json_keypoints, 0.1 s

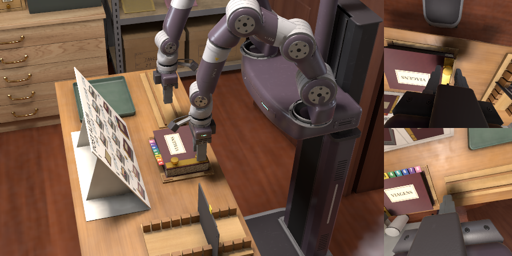R 396 -169 976, 0 0 -100, -6 -100 0, 0. L 370 84 943, -1 0 -100, 10 100 0, 36. Base. Camera 842 1343 2129, -26 -73 -63, -95 32 2
{"right": {"points": [396.9, -168.9, 1096.3, 397.0, -159.1, 976.3, 395.9, -179.0, 976.4]}, "left": {"points": [371.3, 84.2, 1062.5, 373.2, 112.1, 942.5, 367.7, 56.7, 942.5]}, "base": [0.0, 0.0, 0.000]}

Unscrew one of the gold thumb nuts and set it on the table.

{"right": {"points": [396.8, -168.9, 1096.4, 396.9, -158.9, 976.4, 395.7, -179.1, 976.4]}, "left": {"points": [370.3, 83.2, 1050.7, 372.5, 111.9, 930.9, 367.5, 56.5, 930.5]}, "base": [0.2, 0.1, 0.000]}
